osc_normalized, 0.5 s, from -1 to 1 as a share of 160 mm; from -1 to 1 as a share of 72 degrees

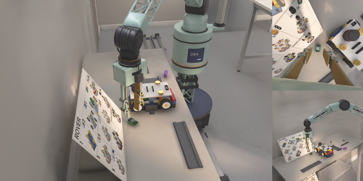R 893 -537 91, 0 0 -100, -62 78 0, 54. Base. Camera 1745 -578 798, -81 6 -58, 9 100 -3

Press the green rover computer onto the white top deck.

[0.006, 0.011, -0.321, 0.000, 0.000, -0.007, 0.39, 0.000, 0.000, 0.000]
